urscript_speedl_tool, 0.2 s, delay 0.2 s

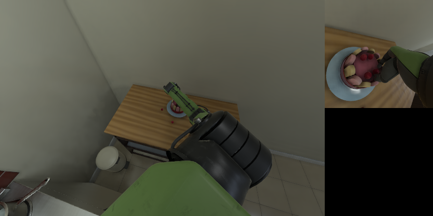R 149 698 528, 6 98 -21, 90 4 44, 14, tips 15 27 125, 15 68 126, 7 44 74, -10 40 66. Base. Camera 1689, 0 82 58, 100 0 0

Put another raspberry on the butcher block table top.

speedl(in_tool([0.000, 0.001, 0.003, 0.00, 0.00, 0.00]), a=5)
rq_move(255)
set_thumb([0.000, 0.014, 0.000])
set_index([0.004, -0.018, 0.001])
set_middle([0.000, 0.000, 0.000])
set_ring([0.000, 0.000, 0.000])
set_base([0.000, 0.000, 0.00])
